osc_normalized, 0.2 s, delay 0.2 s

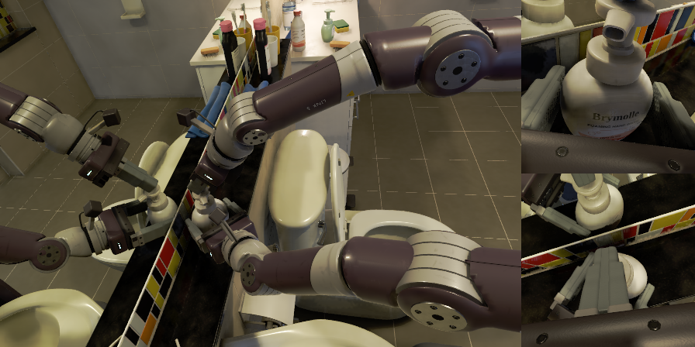R 748 -104 152, 63 -7 -77, -13 -99 -1, 0. L 743 -104 58, 68 -69 -23, -71 -70 -2, 82. Camera 484 322 616, 21 -69 -69, -98 -17 -13

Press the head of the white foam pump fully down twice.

[0.022, 0.002, 0.106, 0.000, 0.000, 0.000, 0.99, 0.003, 0.001, -0.003, 0.000, 0.000, 0.000, -0.13]
